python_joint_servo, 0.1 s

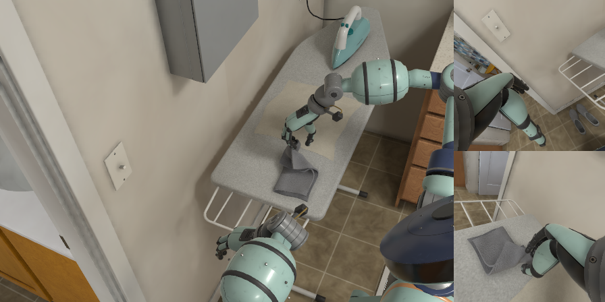R joints -7 111 7 109 115 -50 -10, 475 -409 973, -8 -4 -100, 88 47 -9, 25, tips 15 27 124, 21 66 125, 4 67 125, -13 67 122. L joints 123 32 -90 126 -95 90 -86, 426 53 1061, 0 0 -100, -100 0 0, 96, tips 15 12 123, 21 -106 124, 4 -106 125, -13 -107 122. Torso joints 301. Camera 117 577 2097, 36 -57 -74, -89 -45 -8
right.servo_j([-0.130, 1.946, 0.118, 1.910, 2.003, -0.868, -0.166])
right.gripper.move(0.025)
right.move_thumb(0.015, 0.027, 0.124)
right.move_index(0.021, 0.066, 0.125)
right.move_middle(0.004, 0.067, 0.125)
right.move_ring(-0.013, 0.067, 0.122)
left.servo_j([2.141, 0.553, -1.571, 2.202, -1.659, 1.579, -1.494])
left.gripper.move(0.096)
left.move_thumb(0.015, 0.012, 0.123)
left.move_index(0.021, -0.106, 0.124)
left.move_middle(0.004, -0.106, 0.125)
left.move_ring(-0.013, -0.107, 0.122)
torso.move(0.301)

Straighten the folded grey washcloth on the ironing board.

right.servo_j([-0.109, 2.014, 0.048, 1.934, 1.944, -0.816, 0.040])
right.move_thumb(0.015, 0.026, 0.125)
right.move_index(0.021, 0.067, 0.126)
left.servo_j([2.140, 0.554, -1.571, 2.202, -1.660, 1.579, -1.494])
